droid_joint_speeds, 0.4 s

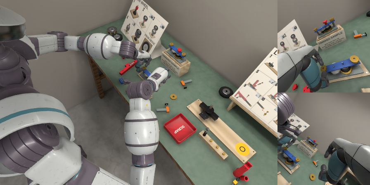R joints 35 32 -37 132 5 -72 39, 622 -51 1051, 44 11 -89, 86 24 46, 15, tips 24 33 133, 25 84 135, 9 54 93. L joints 52 44 -54 112 23 -85 69, 674 200 911, 0 0 -100, -96 -28 0, 14, tips 26 -34 133, 27 -82 135, 9 -55 84. Torso joints 544. Base. Camera 152 -546 1855, 33 50 -80, 84 -55 0

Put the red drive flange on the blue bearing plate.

[0.00, 0.00, 0.00, 0.00, 0.00, 0.00, 0.00, 0.87, 0.000, 0.000, 0.000, 0.000, 0.000, 0.000, 0.000, 0.000, 0.000, 0.03, 0.01, 0.02, 0.03, 0.03, -0.05, -0.01, 0.89, 0.000, 0.000, 0.000, 0.000, 0.000, 0.000, 0.000, 0.000, 0.015, 0.000, 0.000, 0.000, 0.000]
